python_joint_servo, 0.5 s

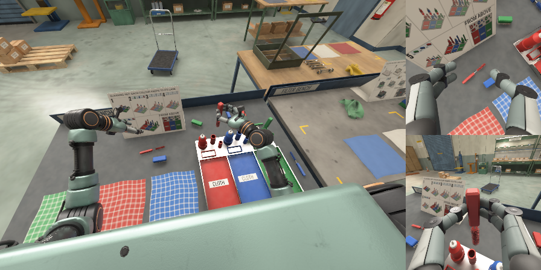R joints -9 12 120 46 -35 59, 564 -175 316, 89 42 -17, 42 -91 0, 17, tips 0 -17 145, 12 17 146, -12 17 146. L joints 17 19 105 37 -93 65, 575 258 248, 43 -31 -85, -58 -82 0, 61, tips 0 40 145, 12 -38 146, -12 -39 146. Torso joints 879. Base. Head -10 56. Camera 123 -6 788, 55 -10 -83, -17 -99 0
right.servo_j([-0.162, 0.212, 2.100, 0.799, -0.617, 1.026])
right.gripper.move(0.017)
right.move_thumb(0.000, -0.017, 0.145)
right.move_index(0.012, 0.017, 0.146)
right.move_middle(-0.012, 0.017, 0.146)
left.servo_j([0.301, 0.334, 1.836, 0.639, -1.619, 1.135])
left.gripper.move(0.061)
left.move_thumb(0.000, 0.040, 0.145)
left.move_index(0.012, -0.038, 0.146)
left.move_middle(-0.012, -0.039, 0.146)
torso.move(0.879)
base.move(0.000, 0.000, 0.000)
head.move(-0.173, 0.979)

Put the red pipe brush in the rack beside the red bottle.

right.servo_j([-0.163, 0.210, 2.102, 0.797, -0.619, 1.025])
right.gripper.move(0.002)
right.move_thumb(0.000, -0.001, 0.138)
right.move_index(0.012, 0.005, 0.142)
right.move_middle(-0.012, 0.004, 0.142)
left.servo_j([0.300, 0.337, 1.838, 0.641, -1.618, 1.136])
left.gripper.move(0.062)
left.move_index(0.012, -0.039, 0.146)
base.move(-0.003, 0.021, 0.001)
